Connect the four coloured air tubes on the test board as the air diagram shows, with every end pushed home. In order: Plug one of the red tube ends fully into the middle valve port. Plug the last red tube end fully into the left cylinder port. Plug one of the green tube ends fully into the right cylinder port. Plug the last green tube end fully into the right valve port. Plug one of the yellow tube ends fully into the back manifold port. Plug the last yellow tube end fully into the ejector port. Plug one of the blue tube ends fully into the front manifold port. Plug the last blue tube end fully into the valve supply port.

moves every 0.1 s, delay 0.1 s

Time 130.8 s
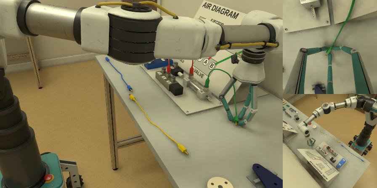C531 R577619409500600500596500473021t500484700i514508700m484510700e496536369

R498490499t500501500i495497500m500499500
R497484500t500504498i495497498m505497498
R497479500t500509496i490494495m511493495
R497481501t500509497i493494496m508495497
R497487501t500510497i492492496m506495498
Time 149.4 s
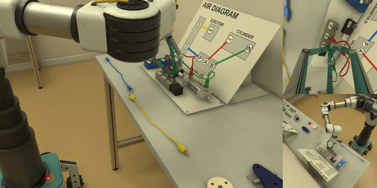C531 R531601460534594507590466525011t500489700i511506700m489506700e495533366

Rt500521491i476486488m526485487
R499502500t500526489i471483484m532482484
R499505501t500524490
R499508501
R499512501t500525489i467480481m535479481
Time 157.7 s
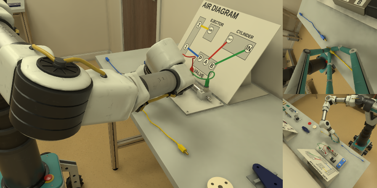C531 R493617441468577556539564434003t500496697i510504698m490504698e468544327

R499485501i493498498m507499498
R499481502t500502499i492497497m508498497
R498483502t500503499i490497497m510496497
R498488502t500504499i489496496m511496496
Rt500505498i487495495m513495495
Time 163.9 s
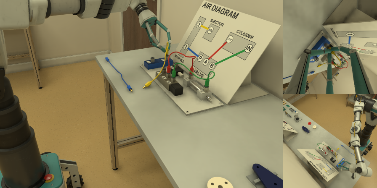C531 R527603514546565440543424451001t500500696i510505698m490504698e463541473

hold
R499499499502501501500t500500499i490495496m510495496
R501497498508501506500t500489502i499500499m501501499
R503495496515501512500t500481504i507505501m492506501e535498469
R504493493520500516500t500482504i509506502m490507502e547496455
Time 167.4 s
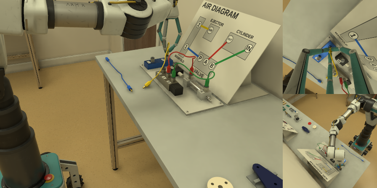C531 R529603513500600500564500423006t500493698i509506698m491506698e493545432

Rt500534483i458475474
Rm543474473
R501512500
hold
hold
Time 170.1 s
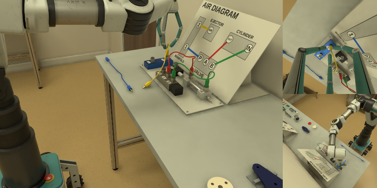C531 R528594513500600500564500423028t500479700i518510699m482510699e494540432

R461490457490520506500e512482465
R460506447488524507500e512487458
R464516440486526507500e511488455
R471522436486526507500e510486454
R480526433485526506500e507485454
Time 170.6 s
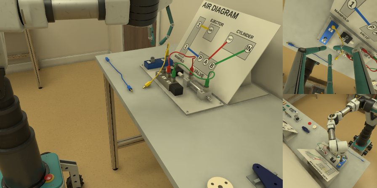C531 R514589496493599489543493410028t500479700i518510699m482510699e498532419

R490529433484526506500e505483460
R497532440486523504500e503488466
R499536453488518503500e501500474
R499536468492512502500
R497532482
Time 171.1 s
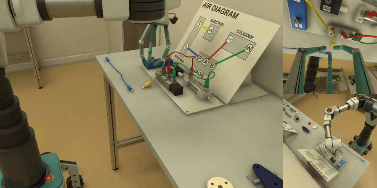C531 R509600470481595474513477404028t500479700i518510699m482510699e501526402

R497524492
R497514497
hold
hold
hold
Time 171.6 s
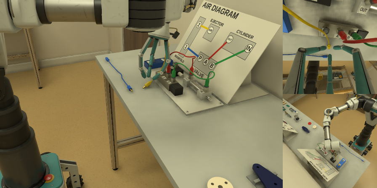C531 R508610465478593472508473404028t500479700i518510699m482510699e501531400

hold
R498505500500501500500
R497512499500502500500
R496516500499502501500
R497515501499502501500
R497512501
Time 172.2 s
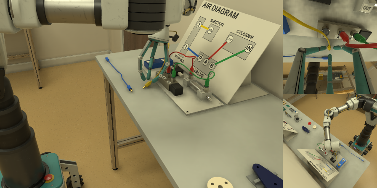C531 R508613464477593472506473404028t500479700i518510699m482510699e501532400

R498510501500501500500
R498506500
hold
R499500500
hold
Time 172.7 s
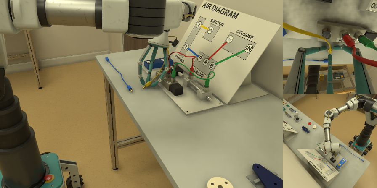C531 R507617465476593472505472404028t500480699i518510699m482510699e500535401

Rt500499500
hold
Rt500504500i496498500m504498500
hold
Rt500504500i496498500m504498500
Rt500505500i496498500m504497500
Ri496498500m500499500
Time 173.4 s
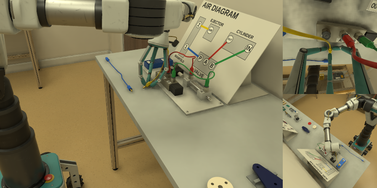C531 R507617464476593472505472404018t500485699i513508699m486508700e500535400

Rt500504500i496498500m499500500
Rt500502499i497498499m505498499
Rt500506498i492495497m512494496
Rt500509497i488492495m515492495
Rm513493495
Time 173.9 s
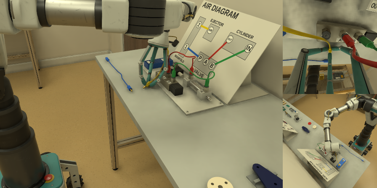C531 R507617464476593472505472404013t500488699i511507699m488507699e500535401

Rt500508497m511494496
hold
R499498501
R498497501
R498493501
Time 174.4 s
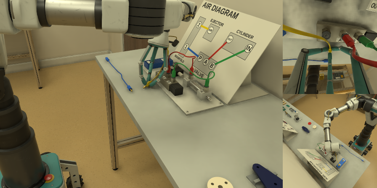C531 R507617465476593472505472404011t500489699i511507699m489507699e500534401

R498489501
R498484501
R499480501
R499481501
hold
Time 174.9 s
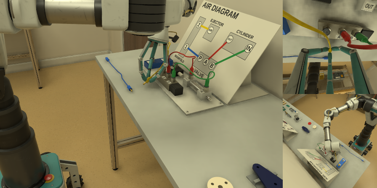C531 R507612465476593472505472404011t500489698i511507699m489506699e501533400

hold
hold
hold
R499485505502501495500
R500472510504502489500
R501461517508503481500
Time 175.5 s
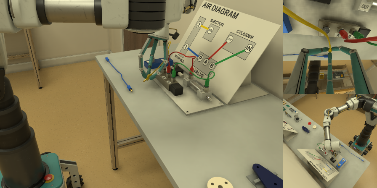C531 R508608466478594473504473404011t500489698i511507699m489506699e501529399

R502461520511505476500
R506465524513505473500
R511473526514506472500
R518482526515506471500i489492495
R523489526516506471500e498485493
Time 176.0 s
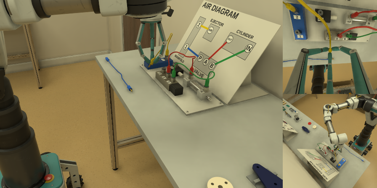C531 R512596474507599487492487401011t500489698i511507699m489506699e500520396

R526494526516506472500
R528497527517505472500
R530499527517505472500
R531501526517504473500i488491494m510494496
R528507521514503479500t500507498i489492495
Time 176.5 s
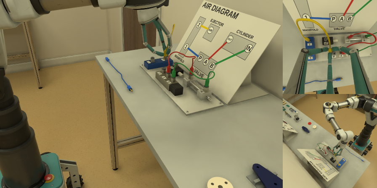C531 R527593487548587508484517403011t500489698i511506699m489506699e500516395

R523515515510502486500t500508497i488491494m512493495
R516519509506501492500t500507498i490492496m510495497
R509518505
R503512502
Ri489492495
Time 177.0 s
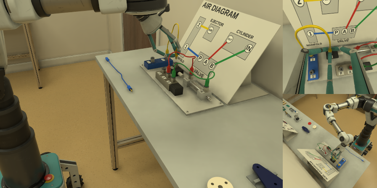C531 R536598493562577516486531406011t500488699i511506699m489506699e500520396

hold
hold
hold
R499500500500500503500
R499501500500500505500
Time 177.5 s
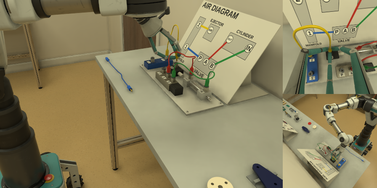C531 R537600493562577516486531406011t500488699i511506699m489506699e500521396

R499503500
R498505500
R497507500
R497507500
hold
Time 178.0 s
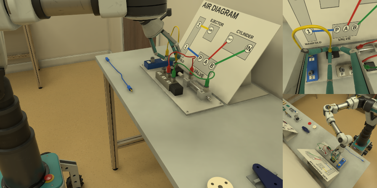C531 R536602493559579516484530406011t500488699i511506699m489506699e500522395

hold
Rt500510496i487491494m511493495
Rt500512496i485491494m512493495
Ri484491493m513492494
hold
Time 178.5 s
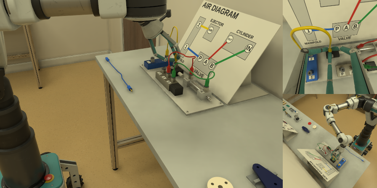C531 R536603493559579516484531406010t500489698i511505698m490505699e500523395

R500499501500500502500i484490493
R501496501500500504500
R501495501500500504500
R500496501500500503500t500510497i487492495m510493496
R499499501t500507498i490493496m508495497
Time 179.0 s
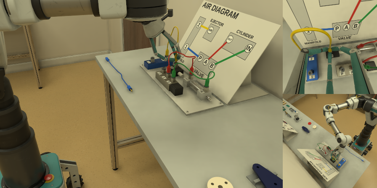C531 R537603493556582516483530406010t500489698i510506698m489506699e500523395

R498503501
R498505501
Rt501508497i489493495m509494496
Rt501510497i487492495m510493496
Rt501511496i485491494m512492495
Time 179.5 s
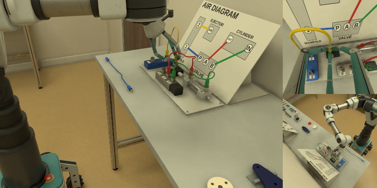C531 R536603493555582516483530406010t500488699i511505698m490505699e500524395

Rt501512496i484491494m512491495
hold
Rt501515494i480488491m517489492
Rt501525489i468481483m529482484
R499501500t501529487i463478479m534479480
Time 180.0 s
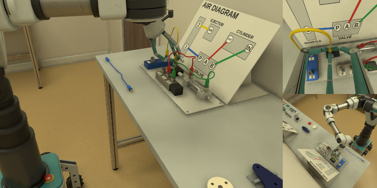C531 R536604493555582516483530406009t500490698i510505698m490505698e500524395

R499504500i463478479m535478480
R500507500
R500510500
R501512500
R500514501e501505500
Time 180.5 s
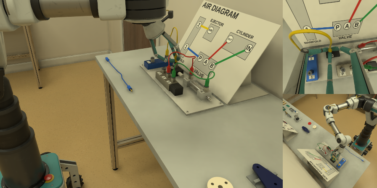C531 R536604493555582516483530406008t500490697i511505698m491505698e501524395

R500515501t501528487i462479478m533479481e501505500
hold
Rt500529487i462480479m535480480
hold
hold
R500503500
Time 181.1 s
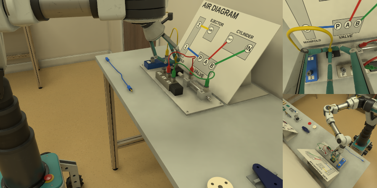C531 R536606493556582516483530406008t500490697i512504698m493504696e501525396

R499497500
R499496501
hold
hold
Rt500521492i470484486m527484486
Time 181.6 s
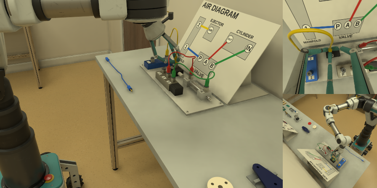C531 R536606493555582516483529406008t500490697i511505698m492505697e501524396

Rt500519493i473485488m524486488
hold
Rt500510497i486492495m513492495
Rt500500499i499500500m500499500
Rt500499500i500500499m499500500
Rt500499500i501500500m499500500
Rt500499500i501500500m498501500
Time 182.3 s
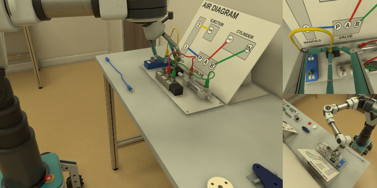C531 R536605493555582516483530406013t500488698i514507699m490507698e501524396

R499499500t500498500i501501500m498501500
Rt500494501i504503500m493503501
Rt500494501m491504501
Rt500495501m493503501
Rt500497501i501501500m497501501
R496492500m500500501
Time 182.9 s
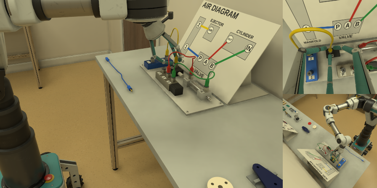C531 R536605493555582516483530406028t500480699i518510699m481511699e501524395

R493480499
R484466497
R473455493500499501500i500501500
R459457497501495505500
R446470506502488511500e497487487
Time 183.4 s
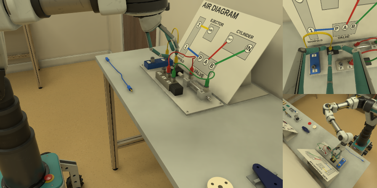C531 R529593491554582517484530406028t500479700i518511699m482510700e500518392

R437488516504481516500
R433502524506476520500
R433511527508474521500
R434514528510473521500
R434517528512473519500
